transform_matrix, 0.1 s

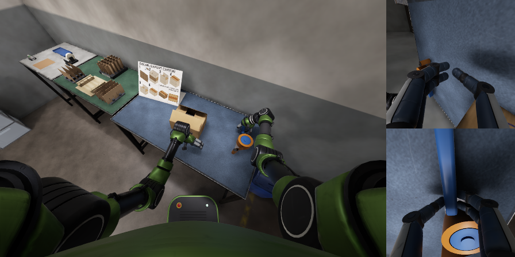R 628 -386 35, 0 0 -100, -34 -94 0, 16, tips 0 -16 145, 12 17 147, -12 17 147. L 478 -47 80, -18 -68 -71, 35 63 -69, 5, tips 0 12 146, 12 -11 146, -12 -11 147. Base. Head 0 57. Camera 105 -2 889, 54 0 -84, 0 -100 0
right matrix: 0.941 -0.339 0.003 0.628 -0.339 -0.941 0.002 -0.386 0.003 -0.003 -1.000 0.035; gripper: 0.016; thumb: 0.000 -0.016 0.145; index: 0.012 0.017 0.147; middle: -0.012 0.017 0.147
left matrix: -0.920 0.351 -0.176 0.478 0.371 0.629 -0.683 -0.047 -0.129 -0.694 -0.709 0.080; gripper: 0.005; thumb: 0.000 0.012 0.146; index: 0.012 -0.011 0.146; middle: -0.012 -0.011 0.147
base: 0.000 0.000 0.000
head: 0.000 0.996

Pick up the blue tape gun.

right matrix: 0.931 -0.363 0.029 0.627 -0.363 -0.932 0.016 -0.389 0.021 -0.025 -0.999 0.037; gripper: 0.001; thumb: 0.000 0.005 0.135; index: 0.012 -0.003 0.139; middle: -0.012 -0.002 0.139
left matrix: -0.920 0.350 -0.176 0.478 0.371 0.629 -0.684 -0.047 -0.129 -0.694 -0.708 0.080; index: 0.012 -0.010 0.146
head: 0.003 0.996
